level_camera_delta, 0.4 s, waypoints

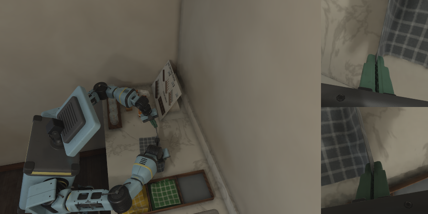R 32 1283 817, 28 89 36, 92 -36 17, 2. L -26 1270 1072, 41 90 -15, -91 38 -17, 2. Base. Camera 1396, 1 71 70, 100 -1 0

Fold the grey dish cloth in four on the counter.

R468518492502500488498 L461520492502500490498 B500500500
